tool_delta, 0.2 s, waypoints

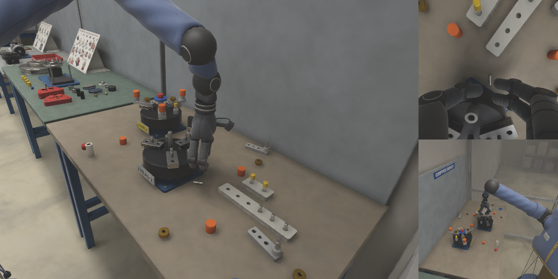R 2 459 678, -1 100 0, -25 0 -97, 18, tips 0 -22 159, 15 19 160, -15 19 160. Base. Camera 540, 2 48 88, 100 -5 0

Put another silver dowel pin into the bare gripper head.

R504502537500500491498t500502499i500500499m500500501 B500500500
